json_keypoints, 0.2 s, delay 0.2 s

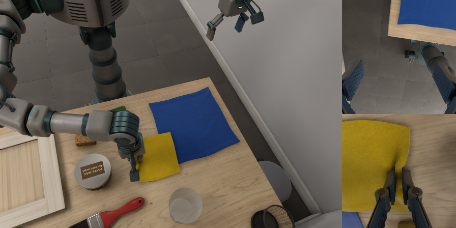R 537 -52 18, 3 8 -100, -22 -97 -8, 8. L 361 327 268, 0 0 -100, 0 -100 0, 96. Base. Camera 806 -123 741, -44 30 -85, 45 89 8
{"right": {"points": [533.5, -61.9, 137.6, 539.7, -38.5, 19.2, 533.5, -66.0, 16.9]}, "left": {"points": [361.4, 327.5, 388.1, 361.3, 269.3, 268.2, 361.2, 385.3, 268.1]}, "base": [0.0, 0.0, 0.000]}

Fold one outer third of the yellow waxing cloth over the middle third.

{"right": {"points": [527.9, -87.7, 143.1, 528.9, -83.9, 22.4, 523.1, -109.8, 24.5]}, "left": {"points": [361.6, 327.5, 388.1, 361.4, 269.3, 268.2, 361.3, 385.3, 268.1]}}
